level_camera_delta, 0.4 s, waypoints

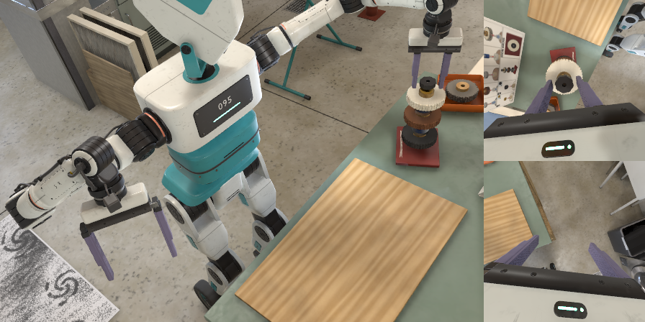R -345 827 520, 11 94 -32, -95 0 -32, 128. L 396 896 1073, 0 100 0, -97 0 23, 60. Camera 1166, -11 72 68, 99 15 0

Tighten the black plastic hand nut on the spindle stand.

R500500500 L500499500500405500500
